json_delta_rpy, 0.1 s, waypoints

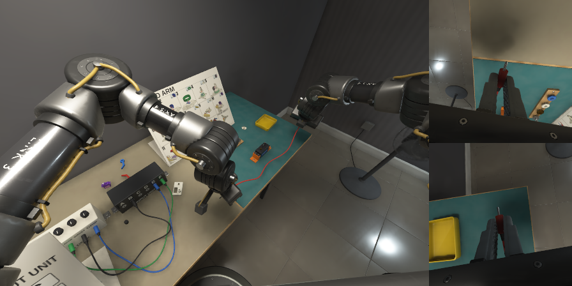R 700 -453 101, 47 -34 -82, -68 -72 -9, 11. L 390 -66 101, 23 -20 -95, 82 57 7, 11. Base. Camera 128 -6 628, 67 -5 -74, -7 -100 0

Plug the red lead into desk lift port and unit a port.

{"right": {"position": {"x": -9.5, "y": 13.5, "z": 27.6}, "rotation": {"roll": 2.7, "pitch": -2.8, "yaw": 4.9}, "grip": 0.00}, "left": {"position": {"x": 12.4, "y": 17.7, "z": 27.3}, "rotation": {"roll": -2.2, "pitch": -7.4, "yaw": -5.9}, "grip": 0.00}, "base": {"forward": 0.4, "left": 0.0, "turn_left": -0.1}}
